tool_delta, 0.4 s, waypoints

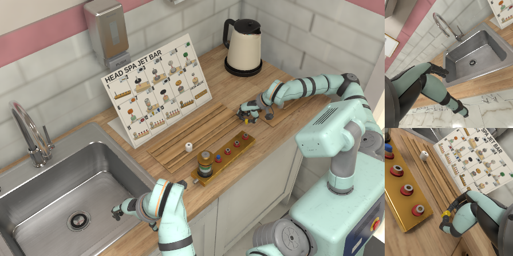R 199 1056 1017, 0 100 0, -90 0 44, 4, tips 15 26 90, 15 48 92, 6 37 53. L -148 846 470, -1 100 0, 93 1 -38, 81, tips 13 10 103, 18 -89 104, 3 -90 105. Base. Camera 1118, -1 73 68, 100 1 0

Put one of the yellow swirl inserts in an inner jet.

R595509491500500480496t501508497i501493496m500500500 L500500500500500500500 B500500500
